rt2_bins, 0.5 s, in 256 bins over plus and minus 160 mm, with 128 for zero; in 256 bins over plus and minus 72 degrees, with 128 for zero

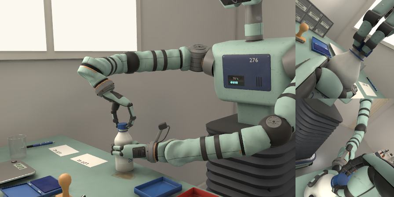R 536 -188 150, 0 1 -100, -45 89 1, 23, tips 15 20 104, 21 55 105, 6 57 105. L 532 -220 74, -13 -99 -6, -99 12 4, 18, tips 18 -21 101, 17 -54 100, 4 -48 100. Camera 1099 522 365, -68 -72 -14, -72 69 -2

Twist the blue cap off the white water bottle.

0 128 128 135 128 128 166 228 127 127 129 128 128 128 128 128 128 128 128 128 128 128 128 246 128 128 128 128 128 128 128 128 128
